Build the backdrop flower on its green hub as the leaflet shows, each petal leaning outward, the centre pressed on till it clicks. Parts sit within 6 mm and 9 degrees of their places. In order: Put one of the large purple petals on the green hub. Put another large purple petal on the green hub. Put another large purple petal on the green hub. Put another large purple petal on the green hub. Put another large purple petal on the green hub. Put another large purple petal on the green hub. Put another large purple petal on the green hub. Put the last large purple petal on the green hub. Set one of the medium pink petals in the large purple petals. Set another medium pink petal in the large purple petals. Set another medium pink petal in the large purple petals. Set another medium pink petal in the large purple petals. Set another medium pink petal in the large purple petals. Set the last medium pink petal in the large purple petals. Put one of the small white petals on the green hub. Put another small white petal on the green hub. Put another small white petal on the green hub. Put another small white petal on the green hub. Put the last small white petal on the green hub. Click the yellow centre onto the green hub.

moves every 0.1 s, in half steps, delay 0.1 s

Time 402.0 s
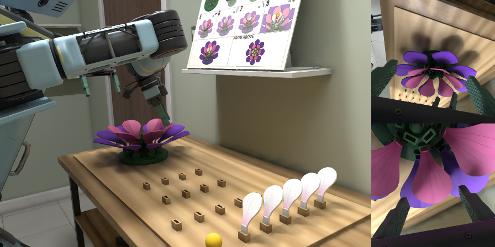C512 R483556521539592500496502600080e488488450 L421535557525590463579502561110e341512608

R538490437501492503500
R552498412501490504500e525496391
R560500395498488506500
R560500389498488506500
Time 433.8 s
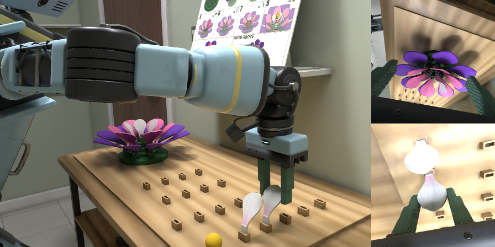C512 R541571398502600501446501584043e473504361 L421535557525590463579502561110e341511608

R500448500
R497428501500498500500
R493414510500490500500
R482410524499476502500e499478502 Le500498500
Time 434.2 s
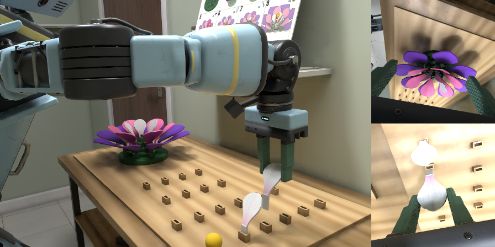C512 R541558399503600501445500583043e472503360 L421535557525590463579502561110e341511608

R464416550499454502500
R447428571500434500500
R433452588500416500500
R426472598500406500500
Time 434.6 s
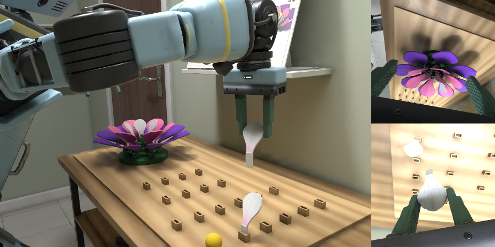C512 R531541411502600502417501555043e472499361 L421535557525590463579502561110e341511608

R422488604501400503500e515484519
R422498604501400503500e521478527
R421500606502398501500e527478535
R420502603502400501500e531474547
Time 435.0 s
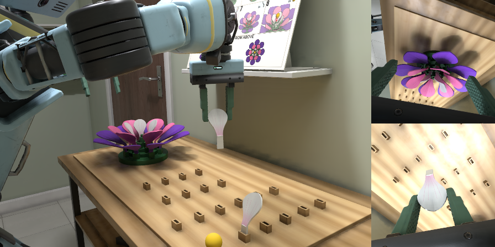C512 R514538433500600503402500482043e475495365 L421535557525590463579502561110e341511608

R420502603501400503500
R422500604501402503500
R422502604501402503500
R422502604501400503500e537470589
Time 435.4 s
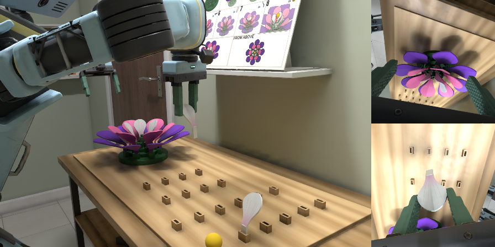C512 R497538456497600502441499419043e483490377 L421535557525590463579502561110e341511608

R422500604501400503500e534470600
R423500602499400502500e531478610
R423502602499400502500e524484618
R422502604501400503500e516490624
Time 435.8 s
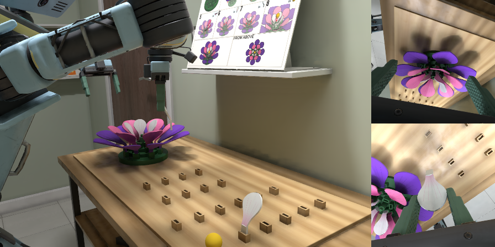C512 R479538478495600498515498401043e490484399 L421535557525590463579502561110e341511608

R423500602501402503500e505492627
R426502597500404500500e495496624
R436518585500416500500e490508612
R450536568499432502500e489518591
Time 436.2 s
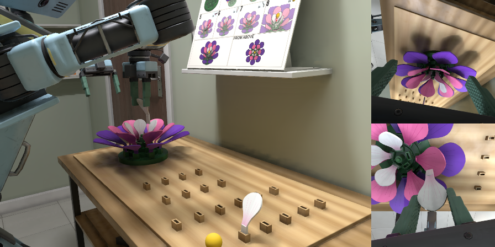C512 R462539500498600494578498437043e491482428 L421535557525590463579502561110e341512608

R467554546502454501500
R482568526502476501500
R493560508502490501500
R499544502
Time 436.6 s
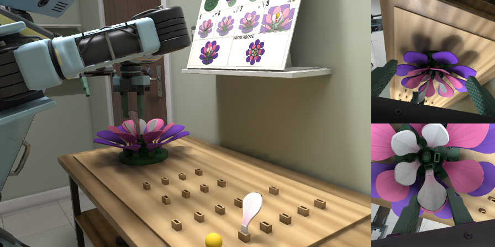C512 R456551509498600493593499463043e490488443 L421535557525590463579502561110e341511608

R501522498
R501508498
hold
R500500500
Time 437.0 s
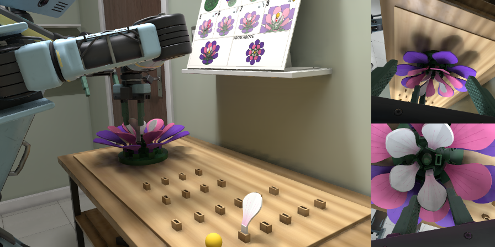C512 R456556509499600494593499464043e491492443 L421535557525590463579502561110e341511608

hold
R500502500
R500506500
R500514500
R500518500
R500522500
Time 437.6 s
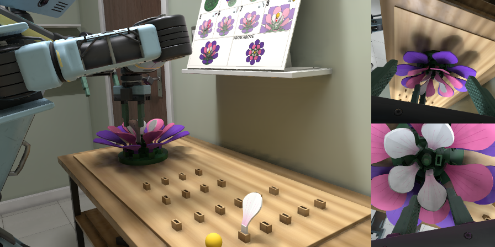C512 R456557509499600494593499464043e491492444 L421535557525590463579502561110e341511608

R500522500503500499500
R498514499
hold
hold
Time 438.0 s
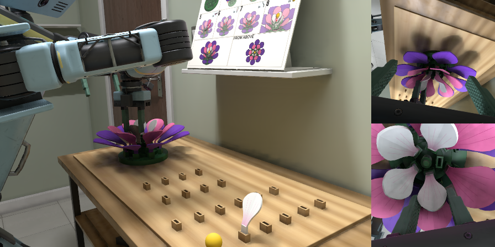C512 R456561509499600495593499464043e491495444 L421535557525590463579502561110e341511608

R500500500500500500514
R500500500500500500512
hold
hold
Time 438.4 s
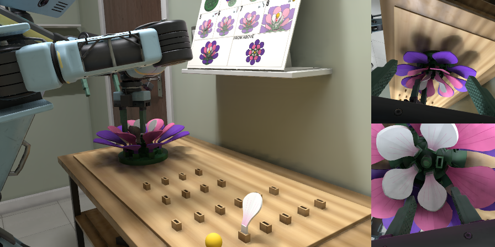C512 R456561509499600495593499464055e491495444 L421535557525590463579502561110e341511608

R500498500e497490501
R500482500 Le500502500
R503462499500502500500
R508446488500510500500
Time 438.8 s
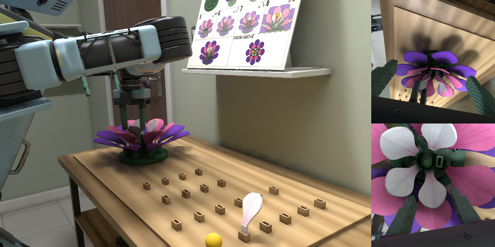C512 R456559509499600495593499463055e491493444 L421536557525590463579503561110e341511608

R516436476500524500500e504462461
R530458449500546500500e507466435
R546480426500566500500
R558492407500584500500
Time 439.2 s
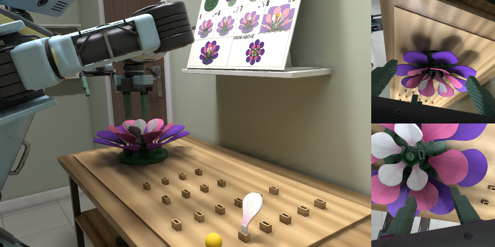C512 R461548501498600496580499440055e492487435 L421535557525590463579502561110e341511608

R563496396500596500500e503500369
R565500392500600500500e492506364
R565500392500600500500e480510368
R567500393500598500500e469516375
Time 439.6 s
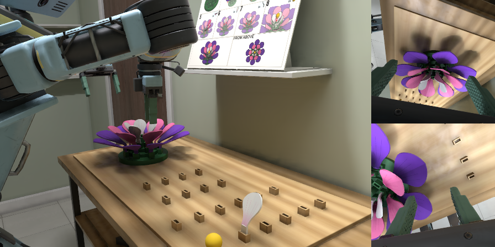C512 R475548478496600499520500402055e493487406 L421535557525590463579502561110e341512608

R567500393500598500500e460520379
R567502391498600499500
R568500393498598499500
R568500393498598499500
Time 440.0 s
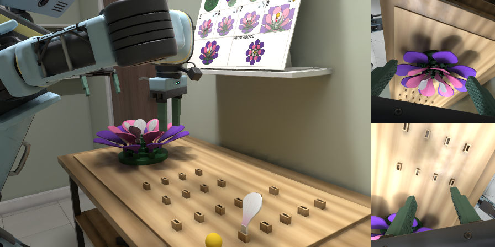C512 R490548454496600502447500415055e484492379 L421535557525590463579502561110e341512608

R569500392498600499500
R568500393498600499500
R569500392498600499500
R567500391498598499500
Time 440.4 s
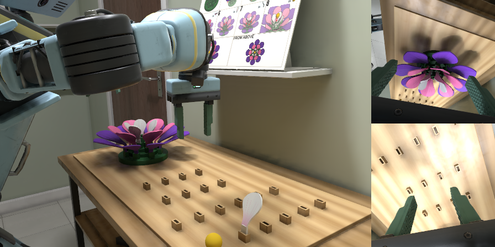C512 R505548430498600504403499477055e472500361 L421535557525590463579502561110e341512608

R569498392498598499500
R569500392498600499500
R566502395498598499500
R558514407498584499500
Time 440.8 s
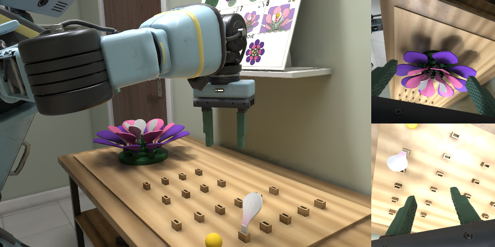C512 R520548406501600503413499550055e464504353 L421535557525590463579502561110e341512608

R549530423498568499500
R532550451498546499500
R518568474498524499500
R509574492498508499500
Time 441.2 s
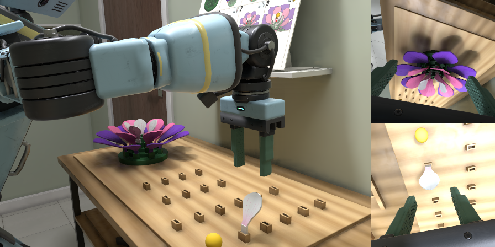C512 R529556392502600501445500583055e462506351 L421535557525590463579502561110e341512608

R503572499
R499556502501500498500
R500540500
R500520500
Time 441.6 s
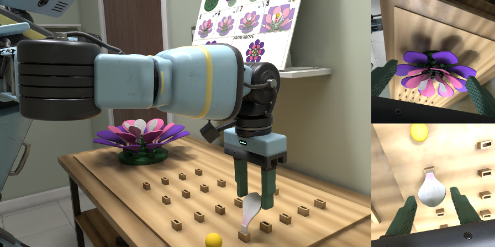C512 R529570391502600501446500584055e462507352 L421535557525590463579502561110e341512608

hold
hold
hold
R500498500500500500460
R500500500500500500460
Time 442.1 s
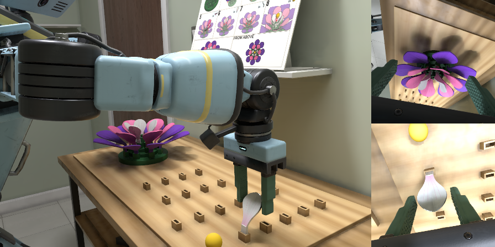C512 R529572391502600501446500584055e462507352 L421535557525590463579502561110e341512608

R500500500500500500460
R500500500500500500490
R500492500500500500490
R500480500500500500490
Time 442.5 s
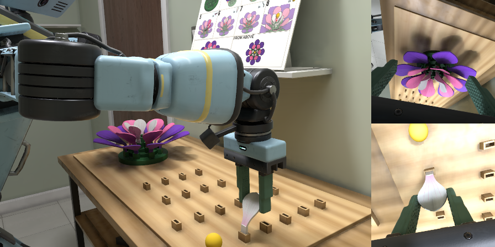C512 R529571391502600501446500584043e462507352 L421535557525590463579502561110e341512608

R499458502
R498436506500502500500
R490420518500506500500
R479412540500512500500
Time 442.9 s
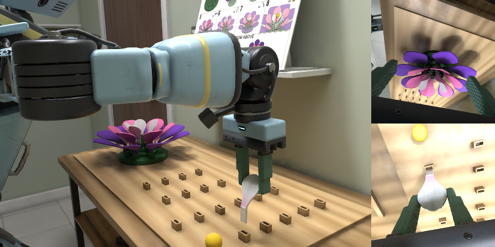C512 R529560392503600501447500585043e461506351 L421535557525590463579502561110e341512608

R469414568499520502500
R456420595499526502500
R447438609500532500500
R444462614502534501500
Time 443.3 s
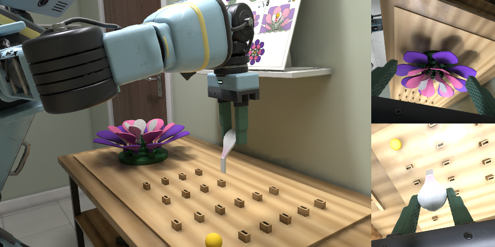C512 R521542409503600500462501593043e465504354 L421535557525590463579502561110e341512608

R443482616502534501500e541478542
R444494619502534501500e545474552
R444500621502534501500e550470562
R443502616500534500500
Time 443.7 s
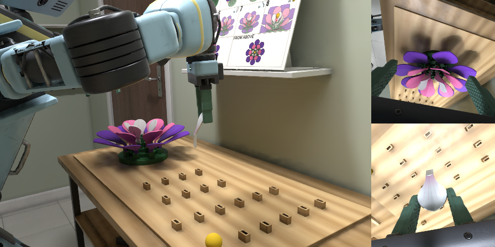C512 R508538434504600500488501599043e474499363 L421535557525590463579503561110e341511608

R443500618501536498500
R443502618502536501500
R443500618502536501500
R443502618502536501500e539468612
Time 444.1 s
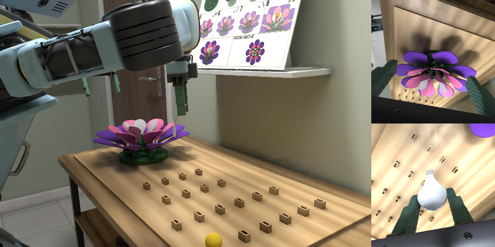C512 R495538460504600498515501599043e486493382 L421535557525590463579502561110e341512608

R443500618501534498500
R443500616501534498500
R443500618502536501500
R445500617502534501500e499478625
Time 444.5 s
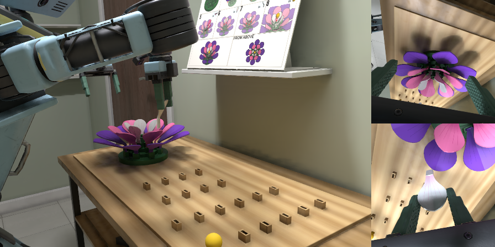C512 R482538486505600497540501592043e493487409 L421535557525590463579502561110e341512608

R447510609501532498500e491484617
R455526593501528498500e487500603
R469546568502520501500e490514574
R483562541502514501500
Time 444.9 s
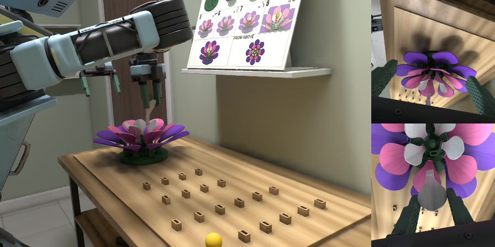C512 R471542509505600495560501580043e491485435 L421535557525590463579502561110e341512608

R492564519
R498554508
R499534502
R501514498
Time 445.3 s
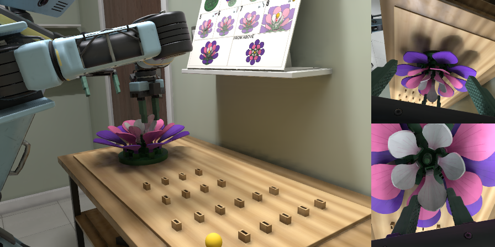C512 R469555513504600496563501577043e491491442 L421535557525590463579502561110e341511608

hold
hold
hold
R502504501
R502508501501502498500
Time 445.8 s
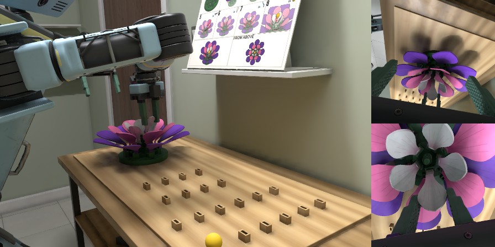C512 R469556513504600496563500577043e491492442 L421535557525590463579502561110e341511608

R500514500
R498516499500500500500
R501522498
R503524499501500503500
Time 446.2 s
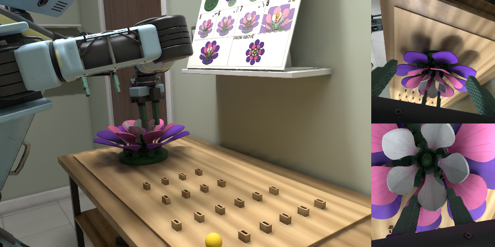C512 R469558512505600496564500577043e491493442 L421535557525590463579502561110e341511608

hold
R500504500
hold
hold
R500500500500500500514
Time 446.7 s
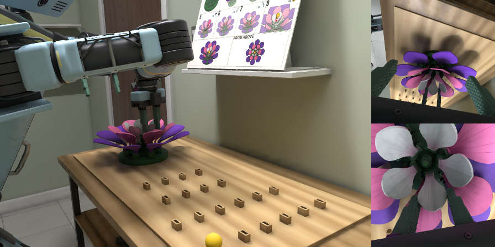C512 R470561512504600497564500577043e492495442 L421535557525590463579502561110e341511608

R500500500500500500512
hold
hold
R500492500
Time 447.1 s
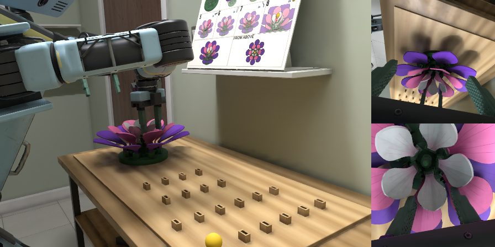C512 R470561512504600496564500577055e492495442 L421535557525590463579502561110e341511608

R500476500
R501462498
R502452494e497470491 Le500498500
R506456481500494500500
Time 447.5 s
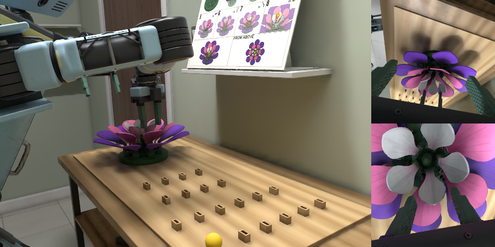C512 R470557512504600497564500577055e491493441 L421535557525590463579502561110e341511608

R513472458500488500500
R522490429501482503500
R528498402501474503500
R533500385499468502500e507506376
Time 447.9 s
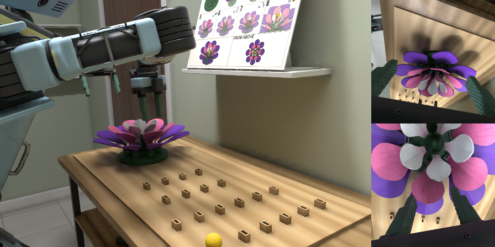C512 R473550503504600498557500582055e493490430 L421535557525590463579502561110e341511608

R536500377500468500500e495508367
R537500373500466500500e483514359
R535500373499466502500e470520361
R535500375497466501500e458522364
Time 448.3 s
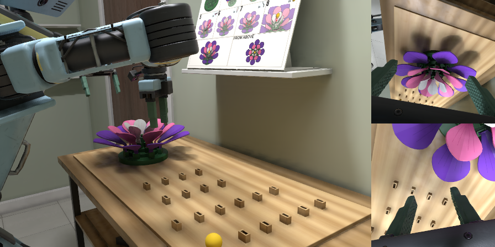C512 R480550477503600499535499594055e493492401 L421535557525590463579502561110e341511608

R536500377497466501500
R536500375497466501500
R536502375499468502500
R537500373499466502500
